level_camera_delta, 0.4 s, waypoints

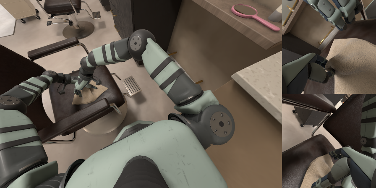R -328 522 265, -1 100 0, -86 -1 -51, 81, tips 13 -12 102, 18 89 104, 3 90 104, -11 91 102. L -406 603 351, 1 100 1, -86 2 -52, 3, tips 13 -35 102, 18 -52 105, 4 -49 104, -10 -47 102. Camera 631, 0 90 43, 100 0 0

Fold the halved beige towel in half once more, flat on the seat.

R494517503499525504484t500514502i500487500m501487501r500487500 L495499507500500500497t502486494i499514495m500505498r500502500
